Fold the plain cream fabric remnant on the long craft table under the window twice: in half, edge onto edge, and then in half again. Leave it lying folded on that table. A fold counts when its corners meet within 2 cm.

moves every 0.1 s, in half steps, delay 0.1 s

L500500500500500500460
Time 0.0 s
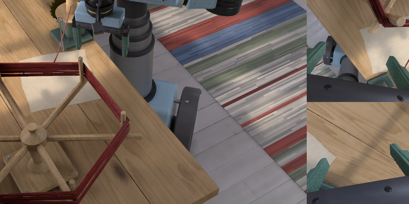C548 R384734520500600500402500521110e354691588 L476724494501600500402501520110e549679502

L491512511496516504460
L477528526491542511460
L471540537486560515460
L468542539485566516460
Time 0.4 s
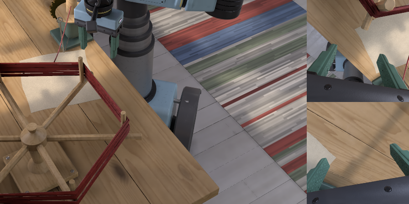C548 R384734520500600500402500521110e354691588 L473728497495600496408497540066e549681501

L468542539485566516466
L467542541486564518500
L467542541486564518500e506532498
L467542541485564516500e501526499
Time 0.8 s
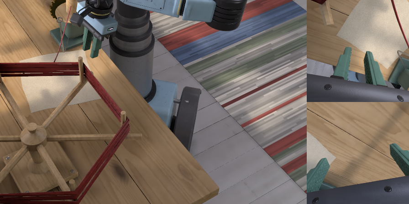C548 R384734520500600500402500521110e354691588 L466737506479597491439494579024e551689500

L466540543485564516500
L468540545486564518500
L475530533489546512500
L489514515495520507500
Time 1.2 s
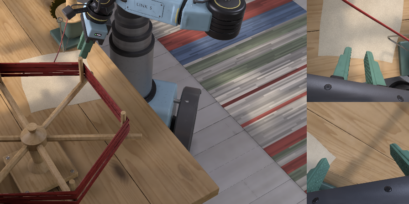C548 R384734520500600500402500521110e354691588 L459746515465593494482499598024e551696500

hold
L501500499500500500500
hold
hold
L500522500
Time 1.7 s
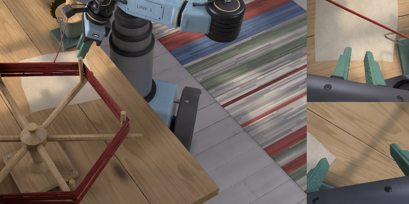C548 R384734520500600500402500521110e354691588 L458747516463593495486500599024e551697500

L503556500
L504576499
L506574498
L504552499
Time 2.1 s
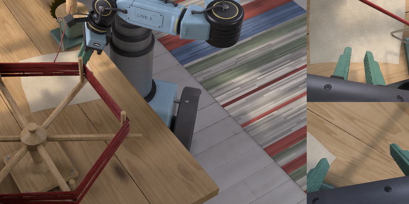C548 R384734520500600500402500521110e354691588 L459756516463593495486500599024e551703501

L501522501
L500504500
hold
hold
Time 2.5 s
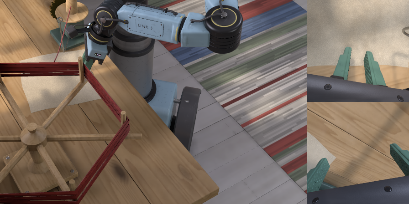C548 R384734520500600500402500521110e354691588 L459763516463593495486500599024e552707501

L501502501
L501506501
L500512500
L500512500
L500512500
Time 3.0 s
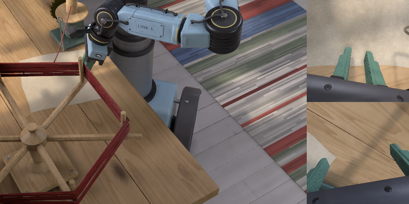C548 R384734520500600500402500521110e354691588 L460765516463593495486500599024e552708501

L500510500
L500510500
L500510500
L500512500
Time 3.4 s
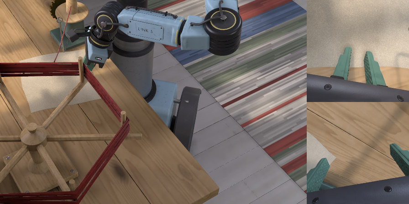C548 R384734520500600500402500521110e354691588 L460767516463593495486500599024e552710501

L500512500
L500500500
hold
hold
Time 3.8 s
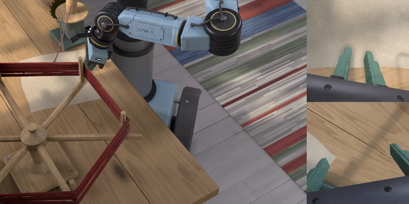C548 R384734520500600500402500521110e354691588 L460768516463593495486500599024e552710501

hold
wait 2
L506500500500498500500
L518502500501494501500
L536502498501490501500
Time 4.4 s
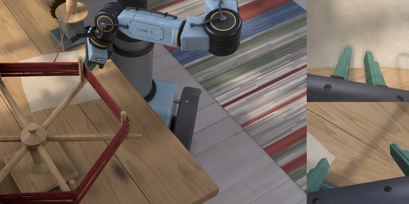C548 R384734520500600500402500521110e354691588 L460768516463593494486500599024e552710501

L550502496500486500500
L557504495500484497500
L558504496501484499500
L558504496500482500500
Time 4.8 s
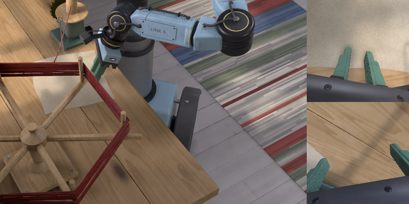C548 R384734520500600500402500521110e354691588 L469768515463593491477500597024e562711502

L560504495500482500500
L551504494501484499500
L541504495501488499500
L526504496500492497500
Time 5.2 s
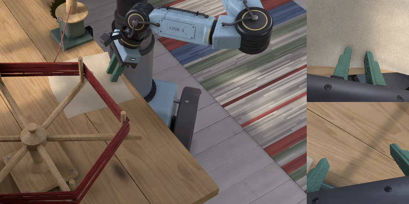C548 R384734520500600500402500521110e354691588 L481767514464592487465500594024e573711505

L513504499
L503504500
hold
hold
R500496500 L500500500
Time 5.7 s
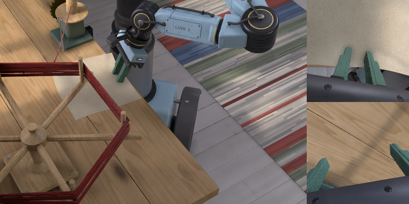C548 R384734520500600500402500521110e354691588 L485768514465593485461500592024e576711506

R500484500e500484500 L500488500e500484500
R500468500e500466500 L500468500e500466500
R500454500e500454500 L497452500e500454500
R500446500e501452499 L499446501e499450499
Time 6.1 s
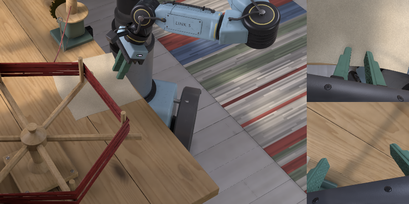C548 R384729520500600500402500521110e354687588 L485763514466593486461500592024e576707506

R500446500e501452499 L500448500e500450500
R500450500e500454500 L500452500e501452499
R500458500e500458500 L500456500e500456500
R500464500e500458500 L499462499e500460500
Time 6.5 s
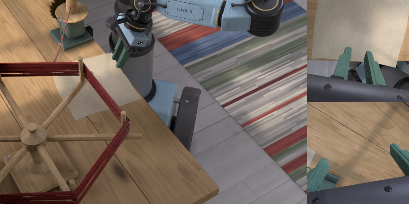C548 R384718520500600500402500521110e354677588 L485752514466593486461500592024e576697506

R500474500e499462501 L499474499e501468501
L500490500e503482500
hold
hold
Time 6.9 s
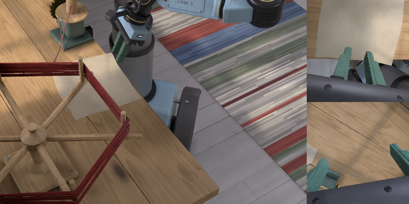C548 R384714520500600500402500521110e354670588 L485747514466593486461500592024e576690506

hold
hold
L487504498498532491540
L476510494493566483540
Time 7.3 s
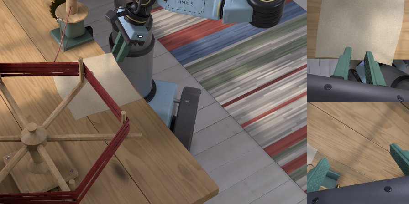C548 R384714520500600500402500521110e354670588 L484747514466593486464500593026e576690506

L471510494493578480540
L473510494493578480535
L475510493490580480500
L474510491490580480500
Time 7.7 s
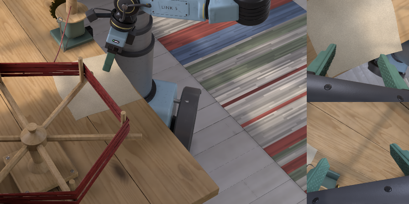C548 R384713520500600500402500521110e354670588 L479750512476597498521507597082e566685502

L474512491491578478500
L475512490493578480500
L475510490493580480500
L477510489491574481500e431484500
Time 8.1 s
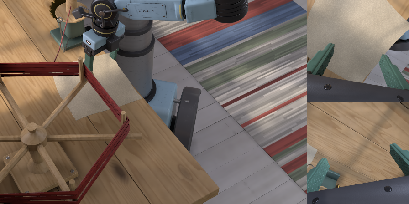C548 R384714520500600500402500521110e354670588 L473752510492600502573504569082e551682501

L483506493495546488500
L495502497497516497500
hold
hold
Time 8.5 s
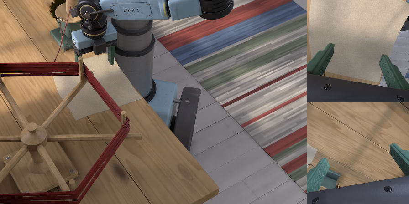C548 R384714520500600500402500521110e354670588 L470753509500600500589500545082e542680501

L496520498500500500500
L492542494
L492550494
L493546495
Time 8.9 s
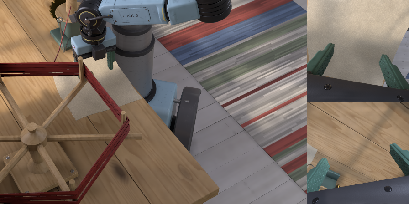C548 R384714520500600500402500521110e354670588 L469759508500600500589500545082e541683501

L496540498
L497534500
L500520500
hold
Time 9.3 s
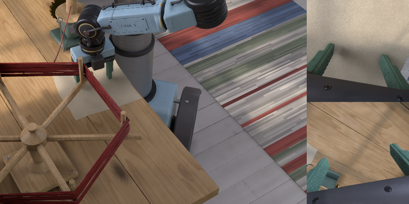C548 R384714520500600500402500521110e354670588 L469767508500600500589500545082e539688502

hold
L500500500
L500502500
L500504500
L500506500
L500506500
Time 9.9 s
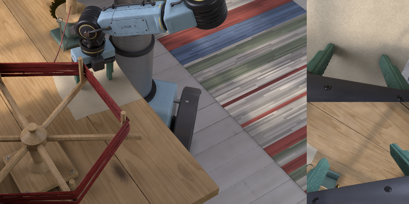C548 R384713520500600500402500521110e354670588 L469768508500600500589500545082e539689502

L500506500
L500508500500500500491
L500506500
L501506499499500501490
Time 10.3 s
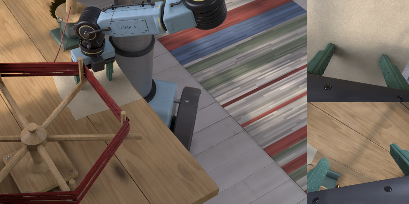C548 R384713520500600500402500521110e354670588 L469768508501600500589499545081e539689502

L500506500499500501490
L499504501499500501490
L497504500499500501490
L500506497501500501490
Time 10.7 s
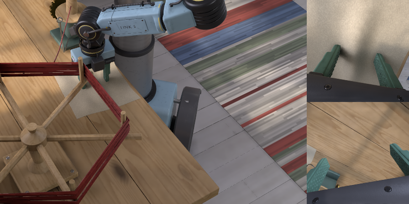C548 R384713520500600500402500521110e354670588 L469768508501600500589500545062e538689502

L500506497501500501491
L500504500499500501490
L500506500499500501490
L501506499500500500490
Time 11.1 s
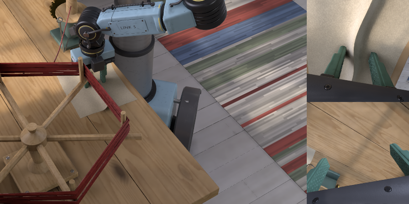C548 R384713520500600500402500521110e354670588 L469768508501600500589500545042e539689502

L499506499500498500491
L499504501499498501490
L500506500500500503490
L501506499501500501490
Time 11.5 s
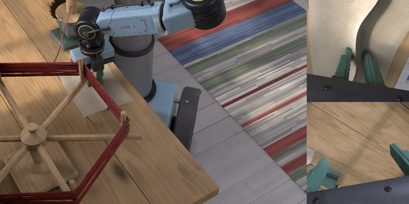C548 R384713520500600500402500521110e354670588 L469768508501600499589500546022e538689502

L500506497500500500493
L500504500500500500494
L500506500500500500495
L503506500
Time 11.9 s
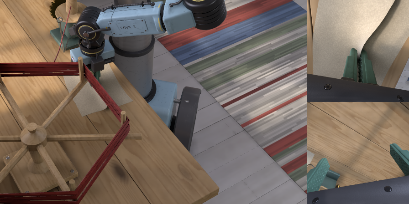C548 R384714520500600500402500521110e354670588 L468768508500600500589500546005e539690502

L503506500500500500495
L501506501
hold
L503506500
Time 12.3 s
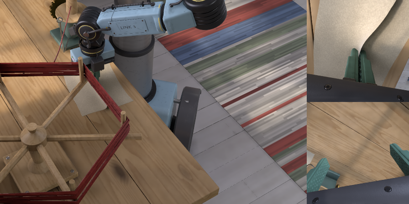C548 R384713520500600500402500521110e354670588 L468768508500600500589500546002e539690502

hold
L501506501
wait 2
L500498503
L503486503501500499500
L503464503503498497500
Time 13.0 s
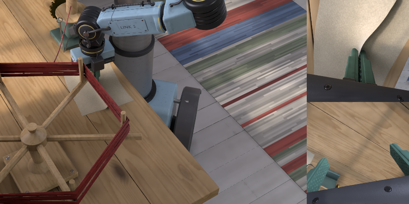C548 R384714520500600500402500521110e354670588 L468768508500600500589500546002e539690502

L505446503506494492500
L508430503511492479500
L512420505518494466500
L514412509525496453500
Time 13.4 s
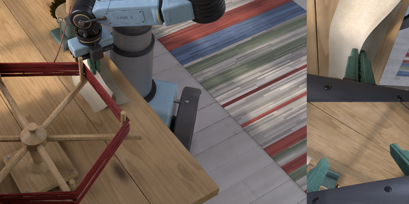C548 R384713520500600500402500521110e354670588 L470755509510599506586488549002e537684502

L515414511531496448500
L509444508522498464500
hold
L501498501
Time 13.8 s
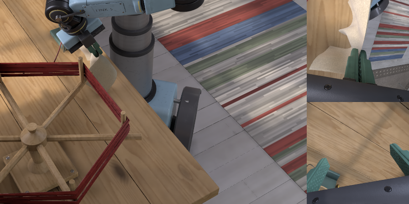C548 R384714520500600500402500521110e354670588 L472741511537590522577456546002e525678504

hold
hold
hold
hold
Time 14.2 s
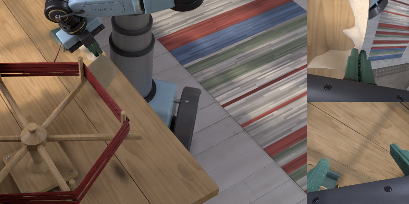C548 R384714520500600500402500521110e354670588 L472741511538590522577456546002e525678504

L500500500501500499500
hold
hold
hold
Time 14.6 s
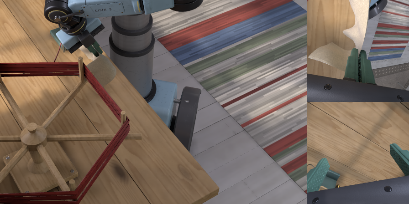C548 R384714520500600500402500521110e354670588 L472741511538590523577456546002e524678504

hold
hold
hold
hold
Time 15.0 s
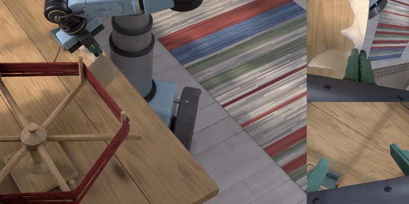C548 R384713520500600500402500521110e354670588 L472741511538590523577456546002e524678504

hold
hold
hold
hold
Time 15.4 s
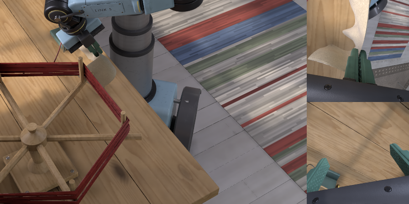C548 R384713520500600500402500521110e354670588 L472741511538590523577456546002e524678504

hold
hold
hold
hold
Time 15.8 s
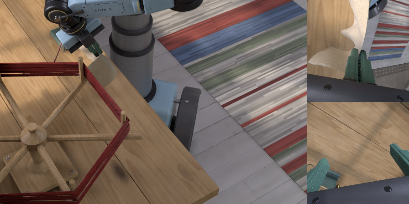C548 R384713520500600500402500521110e354670588 L472741511538590523577456546002e524678504

hold
hold
hold
hold
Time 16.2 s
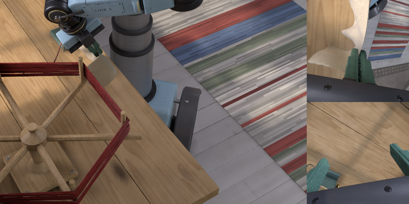C548 R384713520500600500402500521110e354670588 L472741511538590523577456546002e524678504

hold
L489502491489498518500e523484493
L476506482477496537500
L467518475470496548500
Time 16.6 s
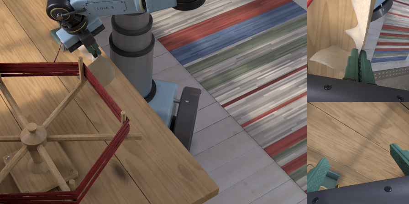C548 R384714520500600500402500521110e354670588 L470741509530594518580465549002e526677504

L467530478470498551500
L486534491469500549500
L511532506469500549500
L536536522470500548500
